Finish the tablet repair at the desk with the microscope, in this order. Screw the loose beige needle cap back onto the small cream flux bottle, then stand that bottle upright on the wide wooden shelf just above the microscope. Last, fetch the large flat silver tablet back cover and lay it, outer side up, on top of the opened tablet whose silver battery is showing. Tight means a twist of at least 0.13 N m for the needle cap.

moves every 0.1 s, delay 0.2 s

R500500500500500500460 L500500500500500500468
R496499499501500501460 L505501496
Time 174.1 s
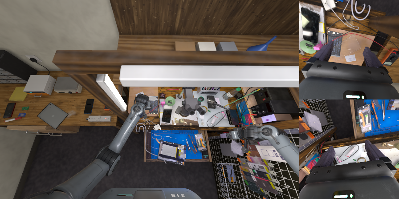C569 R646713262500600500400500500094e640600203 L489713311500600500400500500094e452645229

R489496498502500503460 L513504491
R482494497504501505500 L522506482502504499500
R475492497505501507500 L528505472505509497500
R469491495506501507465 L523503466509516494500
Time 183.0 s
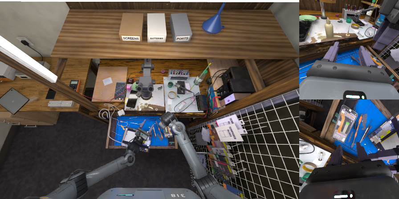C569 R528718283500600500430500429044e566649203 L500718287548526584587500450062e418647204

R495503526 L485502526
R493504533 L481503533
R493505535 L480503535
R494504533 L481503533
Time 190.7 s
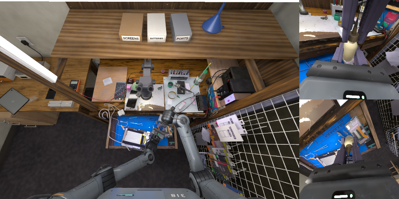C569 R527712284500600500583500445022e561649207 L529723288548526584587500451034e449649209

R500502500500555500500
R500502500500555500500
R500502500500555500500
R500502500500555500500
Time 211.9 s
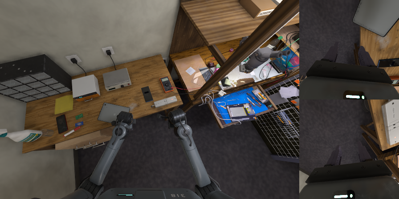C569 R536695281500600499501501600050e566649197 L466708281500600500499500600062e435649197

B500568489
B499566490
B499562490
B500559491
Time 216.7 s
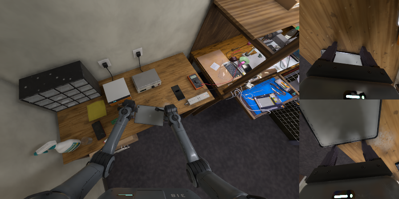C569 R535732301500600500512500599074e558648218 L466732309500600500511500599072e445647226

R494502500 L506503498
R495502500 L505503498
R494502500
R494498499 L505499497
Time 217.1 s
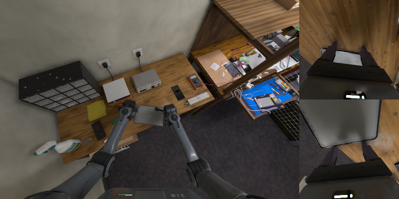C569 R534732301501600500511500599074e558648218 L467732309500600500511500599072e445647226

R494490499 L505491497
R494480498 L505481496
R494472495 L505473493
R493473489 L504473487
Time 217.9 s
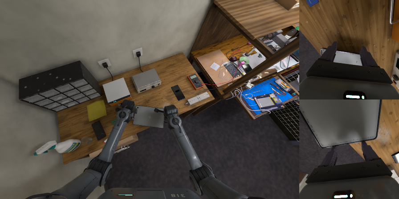C569 R533719294502600500512500599074e562649210 L466719302499600500512500599072e442649216

R494494494 L505495492
R494496496 L505497494
hold
hold
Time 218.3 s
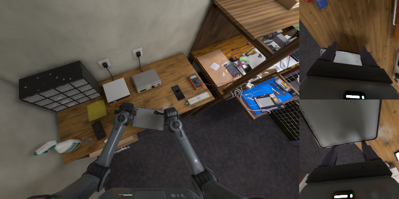C569 R533717290502600500512500599074e563649206 L465717298499600500512500599072e441649212

R495498501 L506499499
hold
R495499501 B500499500
B499495501
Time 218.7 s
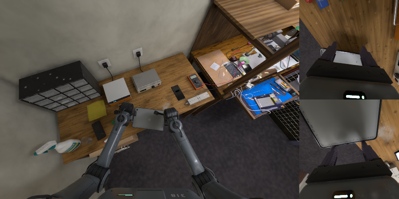C569 R533716290502600500512500599074e563649206 L465716298499600500512500599072e441649212

B498491502
B497486502
B496481503
B496477504
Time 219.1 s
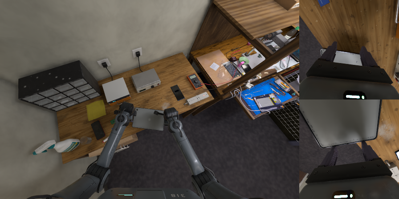C569 R533717290502600500511500599074e563649206 L465716298499600500511500599072e441649212

B495473504
B494468505
B493464506
B492460507
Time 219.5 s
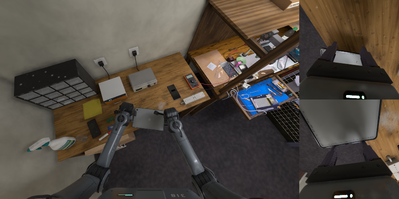C569 R532717290502600500511500599074e563649206 L465716298499600500511500599072e441649212

B491456507
B490452508
B490449509
B490446509
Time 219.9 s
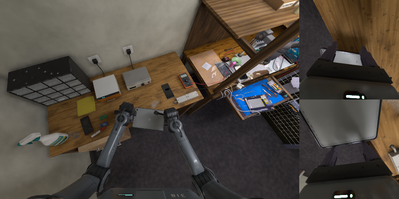C569 R533717290502600500511500599074e563649206 L465716298499600500511500599072e441649212

B489443509
B488441510
B488438510
B488435511
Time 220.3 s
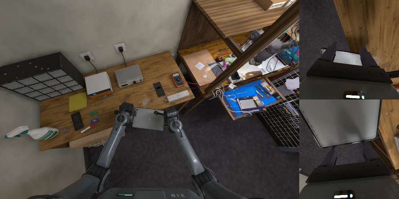C569 R533717290502600500511500599074e563649206 L465716298499600500511500599072e441649212

B487433511
B486432511
B486431511
B487430512
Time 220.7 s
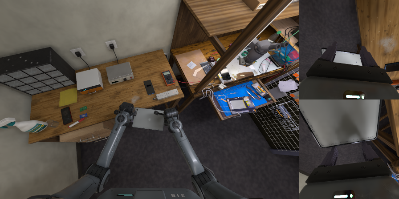C569 R533717290502600500511500599074e563649206 L465716298499600500511500599072e441649212

B487429512
B486428512
B486428512
B486429512
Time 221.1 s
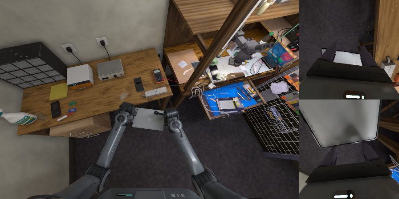C569 R533717290502600500511500599074e563649206 L465716298499600500511500599072e441649212

B487429512
B487430511
B487431511
B487432511
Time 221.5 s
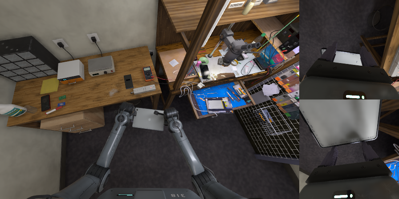C569 R533717290502600500511500599074e563649206 L465716298499600500511500599072e441649212

L505499499 B487434511
B487437511
B488439510
B489441510
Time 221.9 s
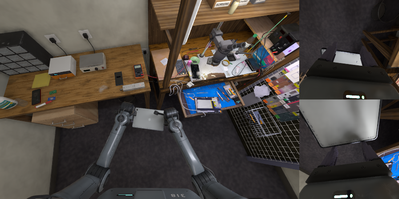C569 R533717290502600500511500599074e563649206 L466716298499600500511500599072e441649212

B489444509
B489447509
B490450508
B491454508
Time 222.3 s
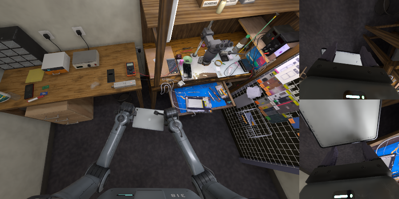C569 R533717290502600500511500599074e563649206 L465716298499600500511500599072e441649212

B492458507
B493462506
B493466506
B494470505
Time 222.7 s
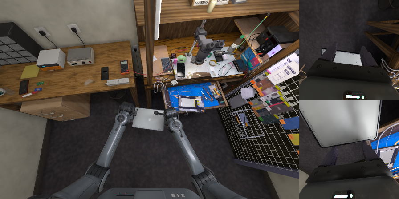C569 R533717290502600500511500599074e563649206 L465716298499600500511500599072e441649212

B495474504
B496478504
B497483503
B497488502
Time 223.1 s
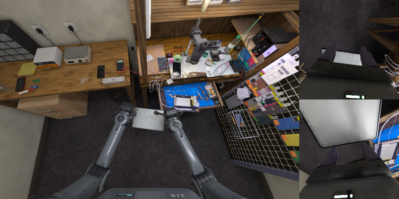C569 R533717290502600500511500599074e563649206 L466716298499600500511500599072e441649212

B498493501
B500497501
B502495501
B506488502
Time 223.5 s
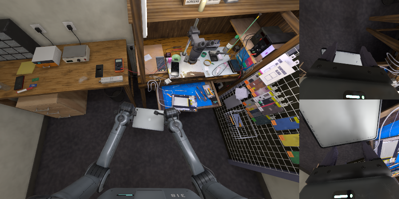C569 R533717290502600500511500599074e563649206 L465716298499600500511500599072e441649212

B511480503
B515471505
B519463507
B522457508
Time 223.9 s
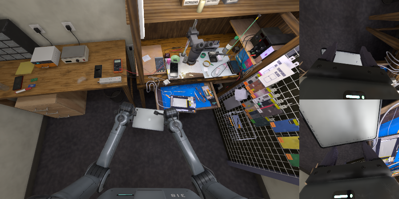C569 R532717290502600500511500599074e563649206 L465716298499600500511500599072e441649212

B525452508
B528448509
B530444510
B531442511
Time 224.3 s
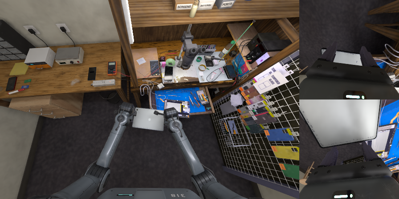C569 R533717290502600500511500599074e563649206 L465716298499600500511500599072e441649212

B531441511
B531442511
B531443511
B529445510
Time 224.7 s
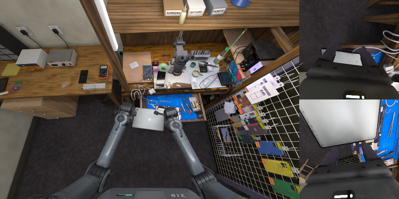C569 R533717290502600500511500599074e563649206 L465716298499600500511500599072e441649212

B527449509
B524454508
B521460507
B518467506
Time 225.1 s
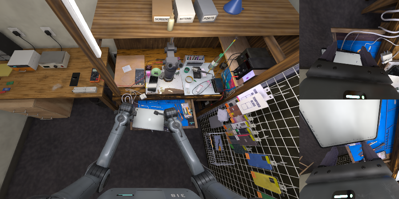C569 R533717290502600500511500599074e563649206 L466716298499600500511500599072e441649212

B514474505
B510482504
B505490502
hold
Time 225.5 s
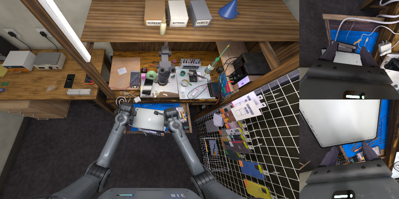C569 R533717290502600500511500599074e563649206 L466716298499600500511500599072e441649212

hold
hold
hold
hold
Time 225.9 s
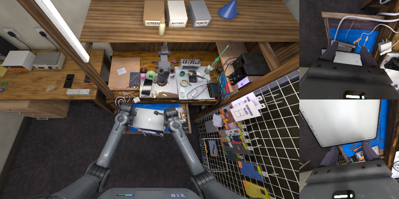C569 R533717290502600500511500599074e563649206 L465716298499600500511500599072e441649212

hold
hold
R497507498501501502500 L508508498500501499500
R499517494501502502500 L511518496500502499500
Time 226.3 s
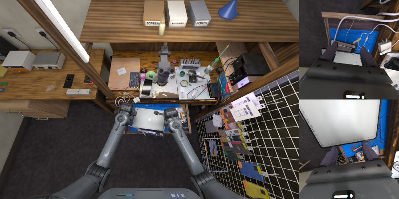C569 R533717290502600500511500599074e563649206 L465716298499600500511500599072e441649212

R501527490500503502500 L513526493499503499500
R503534488500503503500 L515532492499503499500
R503536488500503503500 L516535492499503499500
R503536488500504502500 L516535492500504499500
